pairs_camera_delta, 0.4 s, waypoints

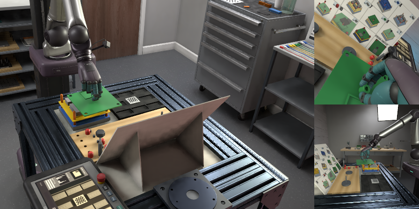R -245 -35 1275, -9 84 53, 50 50 -70, 9, tips 14 37 124, 24 59 125, 6 62 125, -10 43 56, -22 42 51. Base. Camera 1643, 9 -84 -53

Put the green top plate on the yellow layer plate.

position x=-37 y=-15 z=+21 rotation rx=-0.1 ry=+0.1 rz=+0.7 grip=-9 thumb thumb_x=+2 thumb_y=+15 thumb_z=-5 index index_x=-1 index_y=-7 index_z=-2 middle middle_x=+0 middle_y=-8 middle_z=-3 ring ring_x=+0 ring_y=+0 ring_z=+0 little little_x=+0 little_y=+0 little_z=+0 | base forward=+0 left=+0 turn_left=+0.0
